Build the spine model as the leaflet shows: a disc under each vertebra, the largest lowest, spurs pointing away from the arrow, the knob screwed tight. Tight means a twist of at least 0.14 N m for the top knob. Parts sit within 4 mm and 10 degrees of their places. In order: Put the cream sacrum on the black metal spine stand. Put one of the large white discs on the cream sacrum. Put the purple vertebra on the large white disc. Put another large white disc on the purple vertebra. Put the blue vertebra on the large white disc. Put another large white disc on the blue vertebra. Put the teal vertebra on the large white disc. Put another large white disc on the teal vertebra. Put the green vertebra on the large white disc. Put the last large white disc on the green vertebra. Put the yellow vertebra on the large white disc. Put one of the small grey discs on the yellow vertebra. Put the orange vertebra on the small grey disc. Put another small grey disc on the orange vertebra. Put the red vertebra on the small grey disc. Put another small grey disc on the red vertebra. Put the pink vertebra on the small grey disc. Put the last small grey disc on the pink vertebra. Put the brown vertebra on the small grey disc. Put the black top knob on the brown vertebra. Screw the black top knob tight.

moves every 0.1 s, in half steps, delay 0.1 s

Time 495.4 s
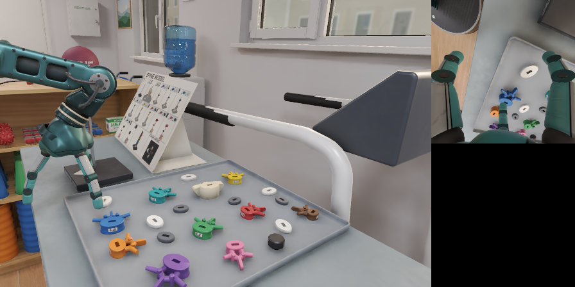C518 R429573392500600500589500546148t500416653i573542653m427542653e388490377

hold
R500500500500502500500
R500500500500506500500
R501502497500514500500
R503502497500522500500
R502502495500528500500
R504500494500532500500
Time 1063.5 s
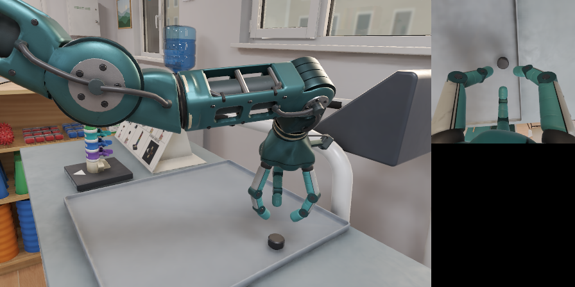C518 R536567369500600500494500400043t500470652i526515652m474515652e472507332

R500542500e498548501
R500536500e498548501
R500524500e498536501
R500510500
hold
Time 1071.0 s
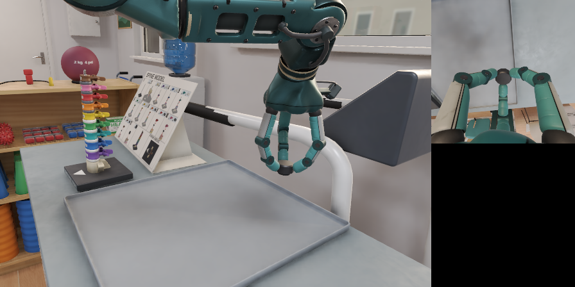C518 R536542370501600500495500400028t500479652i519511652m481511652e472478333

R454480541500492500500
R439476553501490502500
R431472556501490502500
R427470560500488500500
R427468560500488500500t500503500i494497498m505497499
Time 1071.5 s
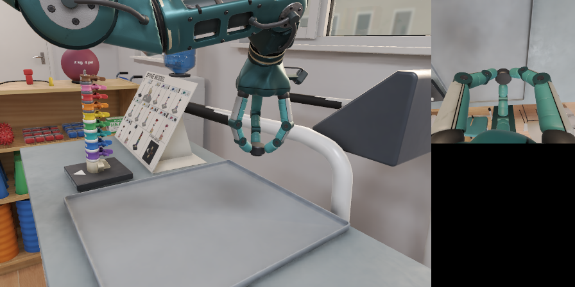C518 R523537381500600500502500400028t500479652i519511652m481511652e463488337

R426468558501488502500
R427470556501486502500
R427470556498486501500
R427468556498486501500
R427468556501486502500
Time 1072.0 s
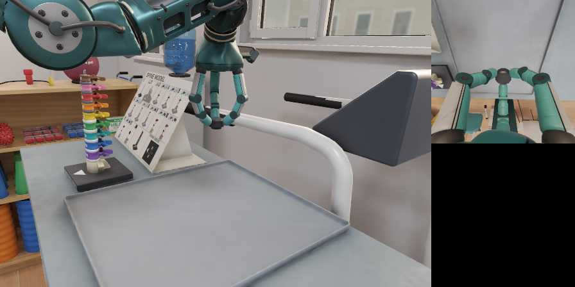C518 R503529396501600500514500401027t500478653i519511652m481511653e453493345

R424468553501486502500
R423468551501484502500
R423468551500484500500
R425468550500484500500
R426466547501484502500
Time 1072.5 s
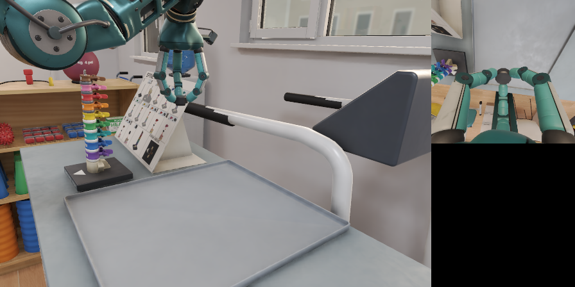C518 R483520411501600500528500404027t500478653i519511652m481511653e446494353

R423462546501484502500t500503498i495498498
R423460544500484500500
R420462543500482500500
R420464543500482500500
R419464541501482502500
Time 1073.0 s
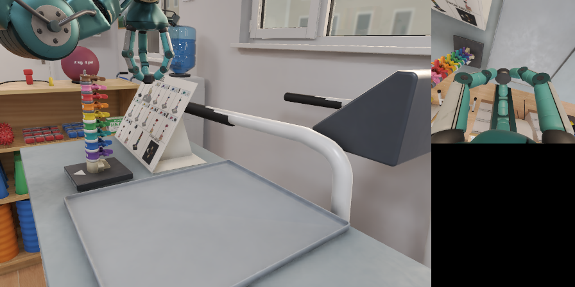C518 R463511423501600500542500409027t500478652i519511652m481511653e439491362

R417470540499482503500
R414478539498480501500
R412484540500480500500
R412490538501480502500
R412494538501480502500
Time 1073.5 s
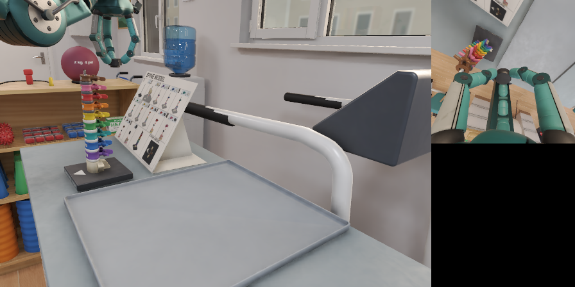C518 R441504434500600500557500418027t500478652i519511652m481511653e429487372

R419496535500482500500
R430498529502486499500
R452500520
R471502513501496502500
hold
